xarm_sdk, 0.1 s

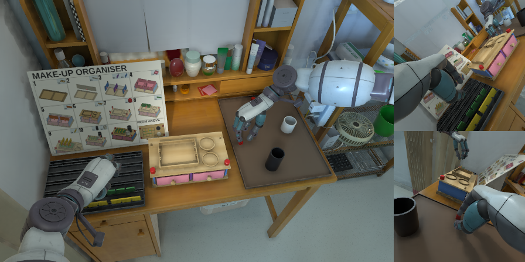R 697 16 786, -25 19 -95, 17 97 15, 7, tips 21 39 153, 23 78 155, 9 54 92. L 647 507 892, 40 -13 -91, -66 65 -38, 20, tips 21 -38 153, 29 -78 155, 5 -78 154. Base. Camera 223 442 1605, 55 -26 -79, -39 -92 4
right.set_servo_cartesian([696.7, 15.7, 786.3, 171.2, -15.9, 172.6])
right.set_gripper_position(48)
right.move_thumb(21.1, 39.1, 153.1)
right.move_index(23.3, 78.3, 154.6)
right.move_middle(8.9, 54.2, 92.4)
left.set_servo_cartesian([646.8, 506.7, 891.5, -157.3, 9.9, -130.2])
left.set_gripper_position(143)
left.move_thumb(21.1, -37.6, 153.1)
left.move_index(29.3, -77.9, 154.8)
left.move_middle(5.4, -78.2, 154.2)
base.move(0.0, 0.0, 0.0)

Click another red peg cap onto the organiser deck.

right.set_servo_cartesian([695.1, 5.0, 781.8, 171.9, -16.0, 172.4])
right.set_gripper_position(26)
right.move_thumb(21.0, 38.7, 153.7)
right.move_index(23.4, 72.0, 153.4)
right.move_middle(8.9, 54.2, 92.5)
left.set_servo_cartesian([647.1, 506.4, 891.4, -157.4, 9.9, -130.2])
left.set_gripper_position(145)
left.move_thumb(21.1, -37.0, 153.1)
left.move_index(29.3, -78.8, 154.8)
base.move(0.0, 0.1, 0.0)
